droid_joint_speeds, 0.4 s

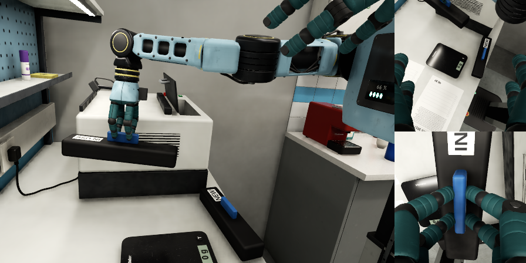R joints 83 -21 82 58 -75 -92 66, 613 -301 169, 5 10 -99, -22 -97 -11, 7, tips 19 -12 130, 19 11 130, -19 11 130, -19 -12 131. L joints 66 48 -29 130 -80 86 -75, 381 67 418, 25 -69 -68, -90 -42 10, 112, tips 19 66 131, 19 -66 131, -19 -66 131, -19 66 131. Torso joints 880. Camera 589 339 379, -25 -92 -29, -97 23 9

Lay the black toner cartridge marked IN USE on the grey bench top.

[-0.37, -0.08, 0.15, 0.18, 0.10, 0.33, -0.30, 1.00, 0.000, 0.000, 0.000, 0.000, 0.000, 0.000, 0.000, 0.000, 0.000, 0.000, 0.000, 0.000, 0.00, 0.00, 0.00, 0.00, 0.00, 0.00, 0.00, 0.00, 0.000, 0.000, 0.000, 0.000, 0.000, 0.000, 0.000, 0.000, 0.000, 0.000, 0.000, 0.000, 0.000]
